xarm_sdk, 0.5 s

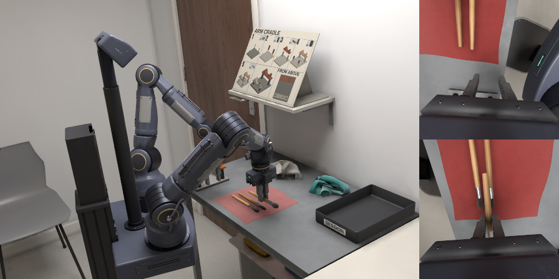R 453 -74 63, 0 0 -100, 97 26 0, 13. L 319 136 78, 0 -1 -100, -96 -26 0, 43. Base. Camera -103 -1548 913, 23 91 -35, 95 -28 -11
right.set_servo_cartesian([453.4, -74.4, 62.9, 179.9, 0.2, 105.0])
right.set_gripper_position(104)
left.set_servo_cartesian([319.0, 136.4, 78.1, -179.8, -0.4, -74.7])
left.set_gripper_position(335)
base.move(0.0, 0.0, 0.0)

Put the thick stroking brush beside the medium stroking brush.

right.set_servo_cartesian([431.5, -10.9, 54.7, 179.9, 0.1, 105.1])
right.set_gripper_position(67)
left.set_servo_cartesian([318.5, 136.4, 78.6, -179.9, -0.2, -74.7])
